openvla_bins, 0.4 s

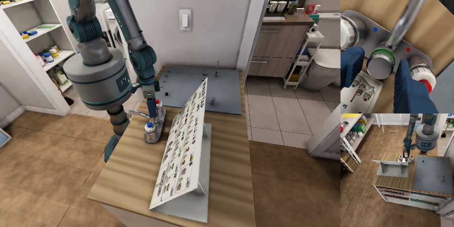R -82 -29 775, 7 70 71, -11 -70 71, 48. Base. Camera 615, -8 -71 -70

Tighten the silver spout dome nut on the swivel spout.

123 130 127 124 88 89 135 128 128 128
